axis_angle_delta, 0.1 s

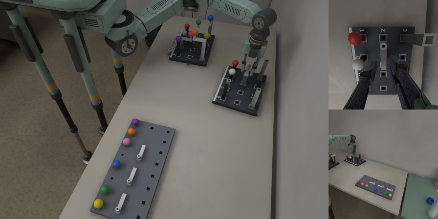R 781 108 107, 0 0 -100, 99 -13 0, 28. Base. Camera 667 -814 876, -19 60 -78, 96 28 -1

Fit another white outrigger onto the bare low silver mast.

position: -1.4 -2.0 2.2; rotation: 0.00 0.00 -1.00 7.0
base: 0.0 0.0 0.0
